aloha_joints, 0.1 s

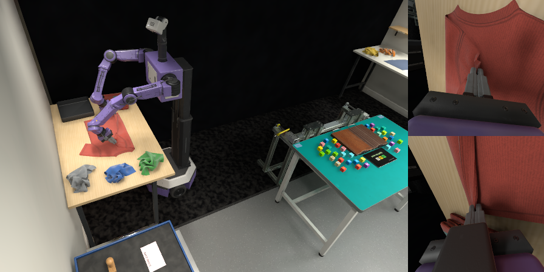R joints 94 22 36 78 -23 -78 -38, 411 -197 827, -54 0 -84, 84 0 -54, 3. L joints 89 -8 4 45 28 -91 -54, 494 153 830, -54 0 -84, 84 0 -54, 4. Torso joints 840. Base. Camera 688 1728 2219, -39 -65 -65, -89 46 8
[1.555, -0.140, 0.071, 0.784, 0.483, -1.593, -0.949, 0.04, 1.635, 0.384, 0.633, 1.369, -0.406, -1.366, -0.656, 0.04, 0.840, 0.000, 0.000, 0.000]

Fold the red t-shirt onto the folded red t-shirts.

[1.521, -0.138, 0.072, 0.732, 0.490, -1.625, -0.935, 0.02, 1.629, 0.378, 0.634, 1.356, -0.399, -1.375, -0.657, 0.03, 0.840, 0.000, 0.000, 0.000]
